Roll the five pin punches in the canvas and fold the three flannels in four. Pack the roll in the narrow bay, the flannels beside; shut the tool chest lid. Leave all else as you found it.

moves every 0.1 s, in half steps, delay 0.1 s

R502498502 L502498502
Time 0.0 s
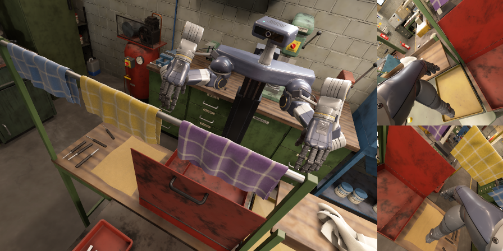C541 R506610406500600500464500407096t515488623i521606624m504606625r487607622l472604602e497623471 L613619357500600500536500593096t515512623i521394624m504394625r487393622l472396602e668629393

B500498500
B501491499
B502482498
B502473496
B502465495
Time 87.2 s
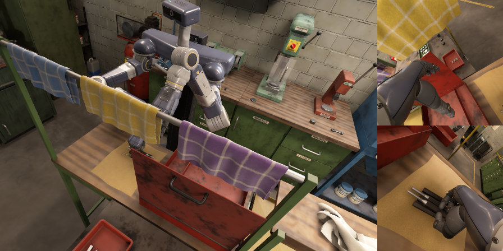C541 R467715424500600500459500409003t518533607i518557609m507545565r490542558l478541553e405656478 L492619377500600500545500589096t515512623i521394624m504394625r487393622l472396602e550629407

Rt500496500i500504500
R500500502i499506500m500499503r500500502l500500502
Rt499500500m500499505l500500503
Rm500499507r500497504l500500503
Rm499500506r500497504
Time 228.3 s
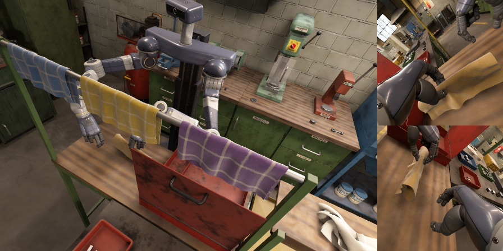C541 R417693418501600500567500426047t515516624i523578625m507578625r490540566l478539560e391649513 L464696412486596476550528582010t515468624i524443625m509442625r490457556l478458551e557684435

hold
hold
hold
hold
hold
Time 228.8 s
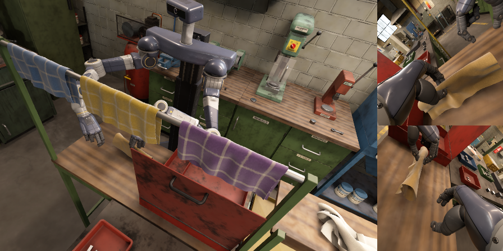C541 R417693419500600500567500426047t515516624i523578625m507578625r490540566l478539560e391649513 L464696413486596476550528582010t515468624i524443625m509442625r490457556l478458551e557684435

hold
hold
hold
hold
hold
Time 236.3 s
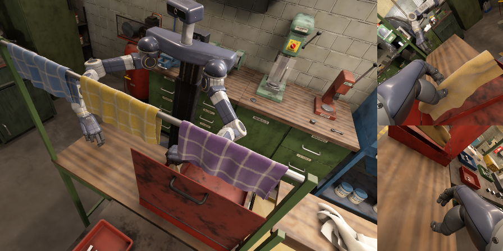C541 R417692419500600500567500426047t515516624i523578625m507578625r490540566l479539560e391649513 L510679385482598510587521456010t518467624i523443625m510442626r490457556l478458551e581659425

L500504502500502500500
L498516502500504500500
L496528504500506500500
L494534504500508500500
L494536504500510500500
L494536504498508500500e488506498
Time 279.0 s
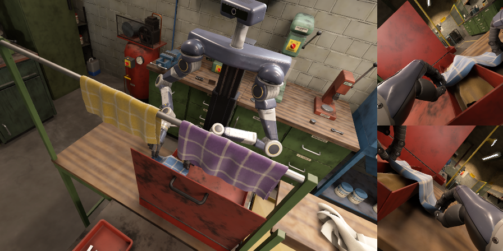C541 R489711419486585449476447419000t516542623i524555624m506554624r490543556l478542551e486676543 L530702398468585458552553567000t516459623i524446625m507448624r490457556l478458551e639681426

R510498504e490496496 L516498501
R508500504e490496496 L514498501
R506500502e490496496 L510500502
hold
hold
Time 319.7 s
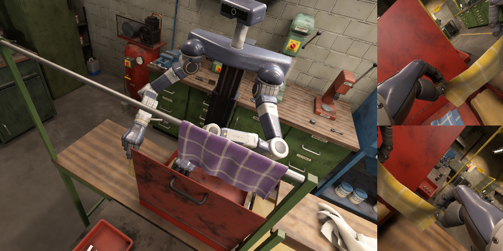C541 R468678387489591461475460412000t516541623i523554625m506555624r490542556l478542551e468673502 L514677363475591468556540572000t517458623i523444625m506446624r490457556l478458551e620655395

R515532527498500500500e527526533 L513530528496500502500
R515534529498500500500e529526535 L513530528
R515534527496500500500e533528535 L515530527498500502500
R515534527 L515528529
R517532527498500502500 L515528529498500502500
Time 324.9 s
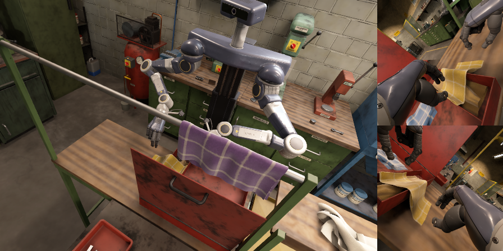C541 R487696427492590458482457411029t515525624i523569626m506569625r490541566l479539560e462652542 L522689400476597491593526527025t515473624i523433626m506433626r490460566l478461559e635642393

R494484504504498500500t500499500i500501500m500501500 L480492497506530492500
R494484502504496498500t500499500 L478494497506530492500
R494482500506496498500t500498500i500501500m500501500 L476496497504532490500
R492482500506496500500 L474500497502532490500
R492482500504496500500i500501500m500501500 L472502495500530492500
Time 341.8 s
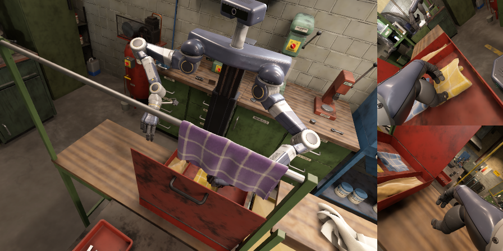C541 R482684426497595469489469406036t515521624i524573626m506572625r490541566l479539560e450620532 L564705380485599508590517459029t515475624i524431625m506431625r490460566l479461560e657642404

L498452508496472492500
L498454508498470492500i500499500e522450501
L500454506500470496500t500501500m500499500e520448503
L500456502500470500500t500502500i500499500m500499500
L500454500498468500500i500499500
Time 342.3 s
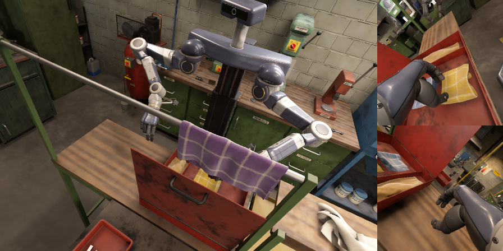C541 R482684426497595469489469406036t515521624i524573626m506572625r490541566l479539560e450620532 L563692381490599502598510485032t515477624i524430625m506429625r490460566l479461560e663629405

L500454502500468500500i500498500m500499500
L500454504500470500500i500499500m500499500
L502458502500470500500t500501500i500499500m500499500e506438506
L502464502500476500500m500499500e502442504
L500474504500484500500e502460504
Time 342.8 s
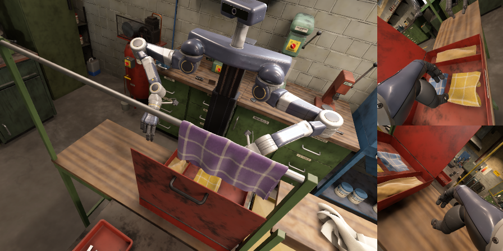C541 R481685426496595469489469406036t515521624i524573626m506572625r490541566l479539560e450620532 L564681380490600498599510513036t515478624i524428625m506428625r490460566l479461560e666614407

L500486502500490502500e500480502
hold
L502498502500500500500
hold
L500500502500500500500t500501500i500499500m500499500
L494508504500492498500
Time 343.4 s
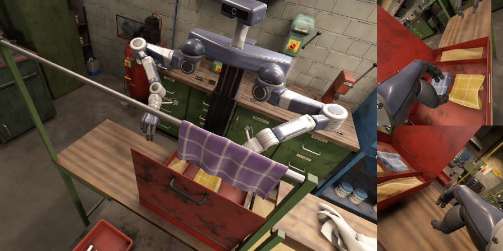C541 R482684426496595469489469406036t515521624i524573626m506572625r490541566l479539560e450620532 L563678380490599498598510519036t515479624i524428625m506427625r490460566l479461560e666611407

L486516509500484498500t500503500i500497500m500497500
L479524515502478498500i500498500m500498500e467468477
L473530519502472498500t500503500i500497500m500497500e461488471
L471532521502468496500e463518467
L471532519502466496500t500503500i500497500m500497500e467552467
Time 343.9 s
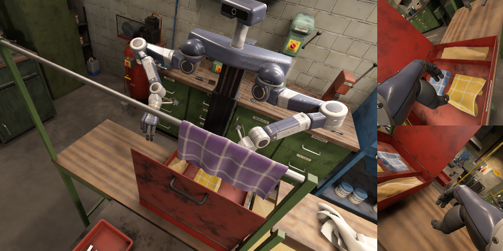C541 R481684426496595469489469406036t515521624i524573626m506572625r490541566l479539560e450620532 L558684384493600498593507537043t515482624i524424625m507424625r490460566l479461560e658608401

L471534515502466498500t500503500e465574469
L469534517500466498500i500498500m500498500e461580471
L469534517500466496500t500503500i500497500m500497500
L469534517502466496500
L471532515500466498500t501503500i500497500m500497500
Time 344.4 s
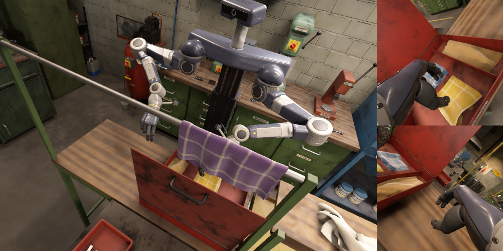C541 R481684426496595469489469406036t515521624i524573626m506572625r490541566l479539560e450619532 L549695389498600498574503567052t514486624i524420625m507420625r490460566l479461560e646627393

L473536517500468498500t501503500
L479536515502476498500i500498500
L484538511500484498500m500499500
L488540508500488498500e468530499
L490538508500490500500e472526503
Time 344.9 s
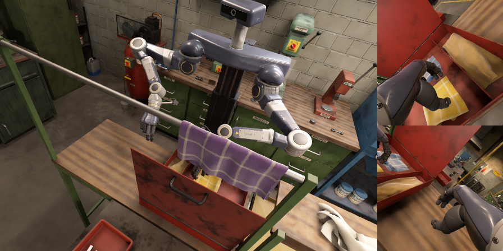C541 R481684426497595469489469406036t515521624i524573626m506572625r490541566l479539560e450620532 L544704392499600499559501580057t515489624i524417625m507418625r490460566l479461560e634640392

L494532506500494500500
L498524504
L500518504
L500514502
L502512502
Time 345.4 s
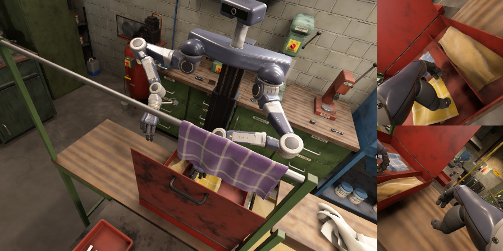C541 R481684426497595469489469406036t515521624i524573626m506572625r490541566l479539560e450620532 L542712393500600499556501583057t515489624i524417625m507417625r490460566l479461560e631645393

L502510502
hold
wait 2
L502500500
L502502500
L506502498
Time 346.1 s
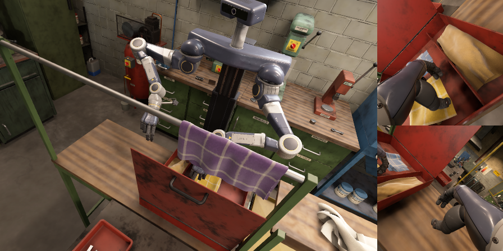C541 R481684426497595469489469406036t515521624i524573626m506572625r490541566l479539560e450620532 L542714393500600499556501583057t515489624i524417625m507417625r490460566l479461560e631646393

L510502498
L514500495
L516500495
L516502493t499500500
L516500493e512490500
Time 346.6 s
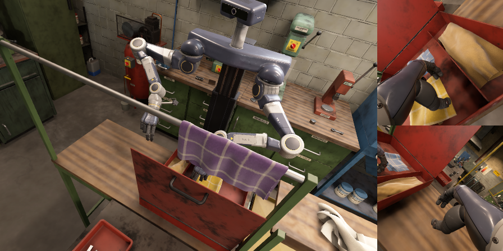C541 R481684426497595469489469406036t515521624i524573626m506572625r490541566l479539560e450620532 L545714391500600499556501583057t515489624i524417625m507417625r490460566l479461560e635645394

L516500493
L514502495m499499501
hold
L504500500t500501500
hold
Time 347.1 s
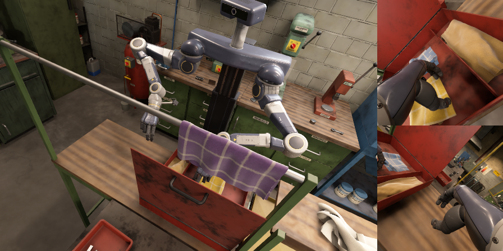C541 R481684426497595469489469406036t515521624i524573626m506572625r490541566l479539560e450620532 L547714390500600499556501583057t515489624i524417625m506417626r490460566l479461560e637644394

hold
L502494500
L504486502500502500500t500499500m500501500
L504476500500504500500i500501500
L504470500500508500500t501493500i500503500m500504499r500500499l500500499
L506470498500512502500t501486499i499507500m500506499r500500497l500500498
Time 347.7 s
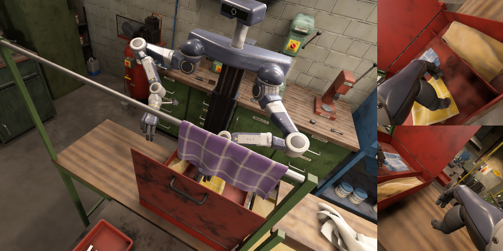C541 R481684426497595469489469406036t515521624i524573626m506572625r490541566l479539560e450620532 L548709389500600499559501581054t515488624i524418625m506419625r490460566l479461560e639640393

L512474496500518502500t500497500i500502500m501502500r500500499l500499500e524462499
L516478493500524500500t499504500m501499500r500500501l500500501e528452499
L516482493500530500500t499506500i500499500m500499500e530448501
L518484491500534500500e530444505
L520484491500534500500t500499500e526438505
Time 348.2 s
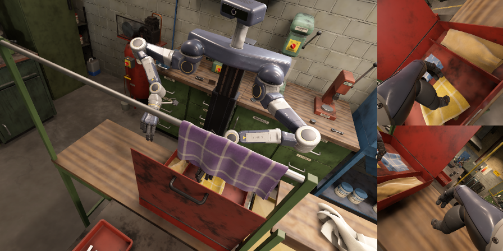C541 R481684426497595469489469406036t515521624i524573626m506572625r490541566l479539560e450620532 L551704388499600499575501567050t515486624i524421625m506421625r490460566l479461560e646628394

L522486489500534500500t500494500i500503500m500502500r500500499l500500499e518430503
L522486489500532500500t500499500i501500500m501500500r499500500l500499500e510422504
L522486491500532500500t500495500i500503500m500502500l500500499
L520488491502530500500t500501500i500501500r500500501l500500501
L512488494500520502500e490452502
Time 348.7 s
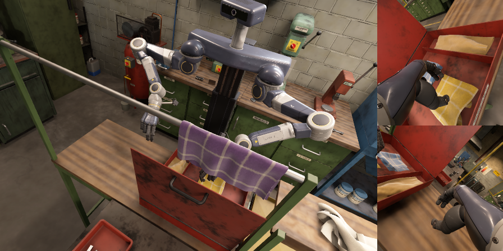C541 R482684426496595469489469406036t515521624i524573626m506572625r490541566l479539560e450620532 L556701385499600499592501540044t515481624i524423625m506422625r490460566l479461559e647606395

L504494498i500499500e518518505
L502500502e530552507
Le528560509
Le531564513
L504500502500502500500t500499500i500501500l500500499e523556513
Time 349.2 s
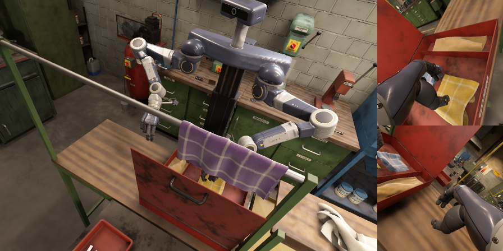C541 R482684426497595469489469406036t515521624i524573626m506572625r490541566l479539560e450620532 L557700384498600499594502535045t515483624i524423625m506423625r490460567l479461560e654617397

L510496498500516498500m500501500e514516507
L518494491500528498500m501500500e512492506
L520494489500532500500t501494500i500503500m500502500r500500499
L520498491500534500500t501500500i500501500m500499500
L520500491500534500500t500495500i500503500m500502500
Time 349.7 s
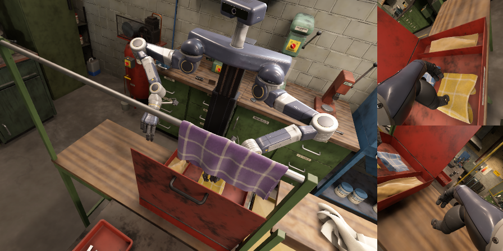C541 R482684426497595469489469406036t515521624i524573626m506572625r490541566l479539560e450620532 L560699382499600500599501515040t515480624i524425625m506424625r490460566l478461559e658621400

L520502491500534500500t499500500i500501500m500500501
L520504493500534500500t500501500m500502500
L520506493500534498500t500502500e498528502
L522506493500534498500t500501500e494520498
L520504491500534500500t500499500i500501500e490520496
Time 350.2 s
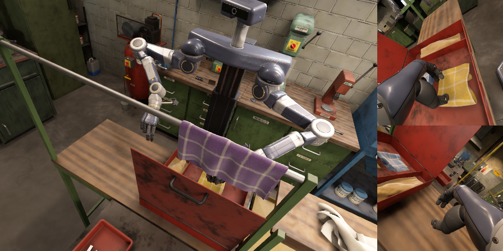C541 R482684426496595469489469406036t515521624i524573626m506572625r490541566l479539560e450620532 L566700379500600500599500483039t515480624i524426625m506426625r490460566l478461559e660630402

L520504491500534500500m500501500e488518494
L520506493500532500500m500501500e486512491
L516506495500526498500e488510492
L510502496498518498500e488506492
L506500498e494502496
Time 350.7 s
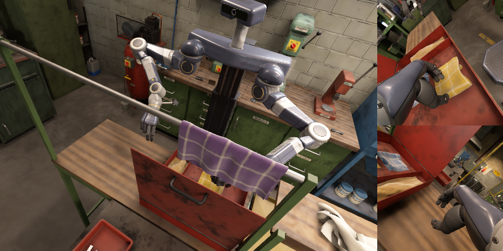C541 R482684426496595469489469406036t515521624i524573626m506572625r490541566l479539560e450620532 L570702377500600500590500457038t515480624i524427625m506427625r490460566l478461559e657633400

L504500502500502500500e496500498
L502498502
hold
L502502500t500499500i500501500
L502508500t500495499i500503499m500502499r500500499
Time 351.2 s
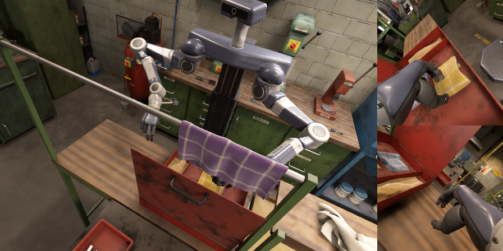C541 R482684426497595469489469406036t515521624i524573626m506572625r490541566l479539560e450620532 L571702377500600500589500455038t515480624i524427625m506427625r490460566l478461559e657633400

L504514500t500498500i500502500m500503500r500500501
L506522498t500493499i500504500m500503500r500500499
L506528498t500500501i500500501m500501501r500500501
L506526500t500495500i500502500m500502500r500500499
L504520502t500501500i500499500m500500501r500500501
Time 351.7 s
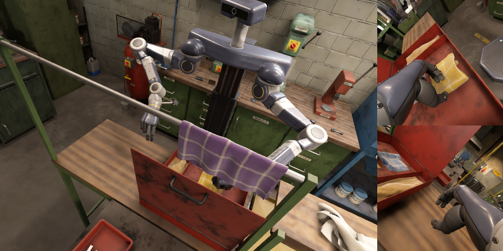C541 R482684426496595469489469406036t515521624i524573626m506572625r490541566l479539560e450620532 L572708376500600500589500455029t515474624i524431626m506430625r490460566l478461559e656637401

L502518500t500502500
L500516500
L500512502
L500508502m500500499e496498496
L502504502
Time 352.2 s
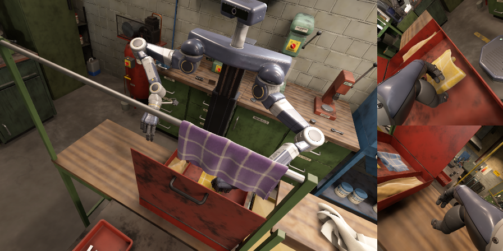C541 R482684426496595469489469406036t515521624i524573626m506572625r490541566l479539560e450620532 L572712376500600500589500455031t515476624i524430625m506430626r490460566l478461559e655639401

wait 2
Li500501500
Lt500498500
L498498502t500492498i500504499m500503499r500500498l501500499
Lt500498500i500502500m500501500r500499500l501500500
Lt501493498i500504499m500503499r500500499l500500499
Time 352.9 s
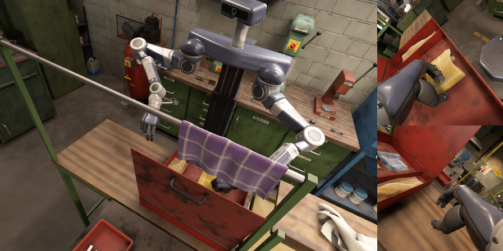C541 R482684426496595469489469406036t515521624i524573626m506572625r490541566l479539560e450620532 L572712376500600500589500455025t515472623i524433625m506431624r490460565l479461559e655639401

Lt500502501i500500501m500502501r500500501l500500501
Lt500498500i500502500m500501500r499500500
Lt500492498i499504499m500504499r500500498l500499498
Lt500502501i500501500m500500501r500500501l500500501
Lt500502500i500501500m500500501r500500501l500500501
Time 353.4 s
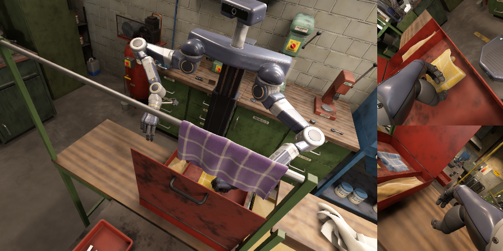C541 R482684426496595469489469406036t515521624i524573626m506572625r490541566l479539560e450620532 L572712376500600500589500455016t515467623i523436625m506435624r490460565l479460558e655639401

Lt500497499i500503499m500502499r500500499l501500500
Lt501486496i499507498m500507497r500500497l501500497
Lt501486496i499507498m500507497
L500500502r500500497l501500497
Lt501495499i500503500m500503500r500500497
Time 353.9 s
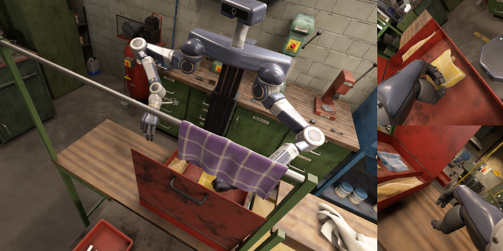C541 R482684426496595469489469406036t515521624i524573626m506572625r490541566l479539560e450620532 L572712376500600500589500455002t516458620i523442623m506440622r490460563l479461557e655639401

Lr500500497l500500498
L500498504t500495499i500504499m500503500r500500497l500500498
L498498504t500494498i499505498m499504499l500500498
Li499506499r500499497l500499498
Lt500493498l500499498
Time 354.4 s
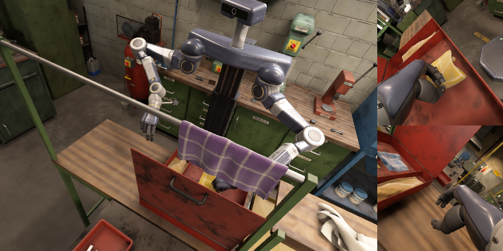C541 R482684426496595469489469406036t515521624i524573626m506572625r490541566l479539560e450620532 L571712376500600500589500455000t516457621i523443624m506442623r490460559l479460553e655639401

Lm500504499
Li500506498r500499499l500499499
Lt501492497m500505499
Lt501491497i499507498r499499499l500499499
Lm500505498r499499499
Lr499498499
Lt500490496i499508497
hold
L500496502
L500492502
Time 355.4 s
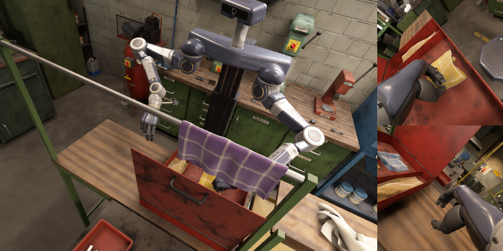C541 R482684426496595469489469406036t515521624i524573626m506572625r490541566l479539560e450620532 L571712376500600500589500455000t516458622i524444625m506443624r489457556l478458551e655639401

L498486504
L496482504
L496478504
L494478504
L494478504
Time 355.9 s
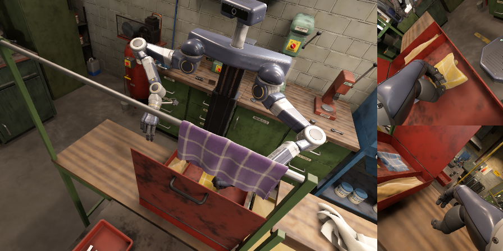C541 R482684426496595469489469406036t515521624i524573626m506572625r490541566l479539560e450620532 L570707377500600500589500455000t516458622i524444625m506443624r489457556l478458551e655637401

L496476504
L498480504
L498484504
L498490502
hold
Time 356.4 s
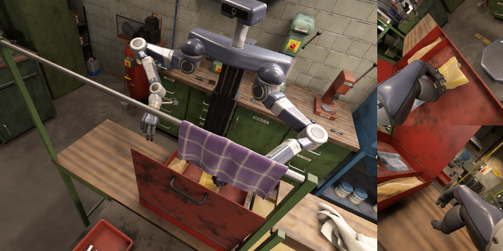C541 R482684426496595469489469406036t515521624i524573626m506572625r490541566l479539560e450620532 L569703377500600500589500455000t516458622i524444625m506443624r489457556l478458551e656635400

hold
L500498502e498492496
L496494504
L490486508
L482478511
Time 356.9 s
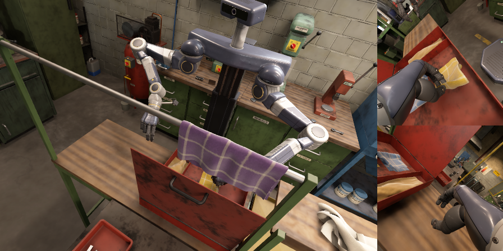C541 R482684426496595469489469406036t515521624i524573626m506572625r490541566l479539560e450620532 L567701378500600500589500455000t516458622i524444625m506443624r489457556l478458551e655633399

L476474513
L475472515
L475470515
L477470515
L477472515e486478489
